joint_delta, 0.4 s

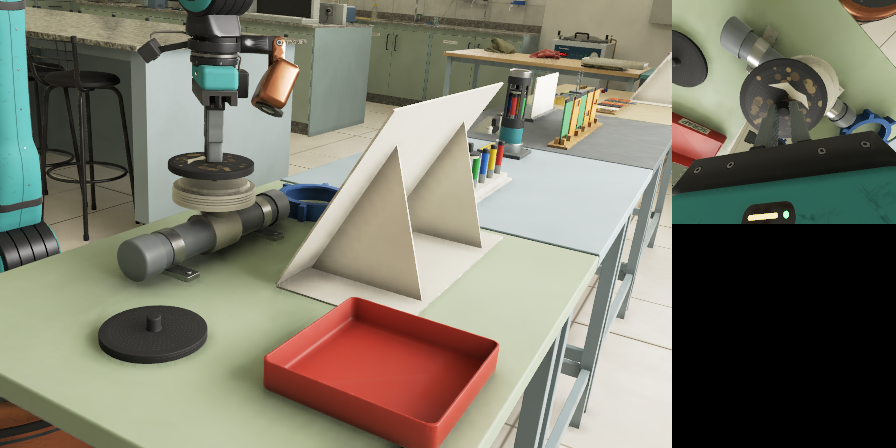R joints 8 -4 104 0 80 -54, 610 -76 163, 0 0 -100, -72 69 0, 16. Camera 1183 -812 386, -43 84 -33, 88 47 7

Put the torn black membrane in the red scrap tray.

R582579412498508417484
